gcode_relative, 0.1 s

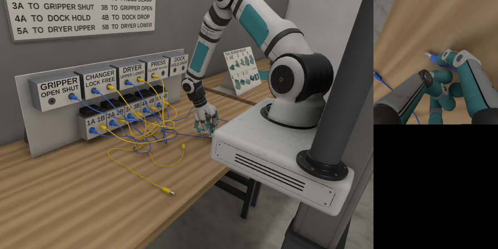R 410 -269 34, -45 -23 -86, 89 -20 -41, 32, tips 0 29 99, 15 -5 147, 16 22 108, -10 13 147, 14 4 119. Base. Camera -81 675 593, 51 -74 -45, -80 -60 9

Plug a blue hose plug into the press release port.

G91 G1 X-1.9 Y-1.0 Z-5.5 A0.0 B0.0 C-0.2 S31.2
